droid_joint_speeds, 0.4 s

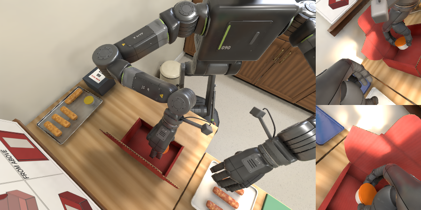R joints 74 60 -74 120 45 -98 92, 459 -305 979, 0 -1 -100, 79 -61 0, 38, tips 16 19 124, 24 71 126, 6 72 125, -11 43 56, -22 42 51. L joints 83 12 -75 77 79 -53 -1, 535 -121 1034, 7 -16 -98, -42 89 -17, 32, tips 15 -23 124, 21 -70 125, 4 -71 125, -12 -71 122, -28 -73 110. Torso joints 322. Base. Camera 581 -317 1539, -48 -1 -88, -1 100 -1

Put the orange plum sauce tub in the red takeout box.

[0.03, -0.07, -0.03, -0.04, 0.00, 0.03, -0.03, 0.75, 0.000, 0.000, 0.000, 0.000, 0.000, 0.000, 0.000, 0.000, 0.000, 0.000, 0.000, 0.000, 0.000, 0.000, 0.000, 0.00, 0.00, 0.00, 0.00, 0.00, 0.00, 0.01, 0.66, 0.000, 0.000, 0.000, 0.000, 0.000, 0.000, 0.000, 0.000, 0.000, 0.000, 0.000, 0.000, 0.000, 0.000, 0.000, -0.001, 0.000, 0.000, 0.000]
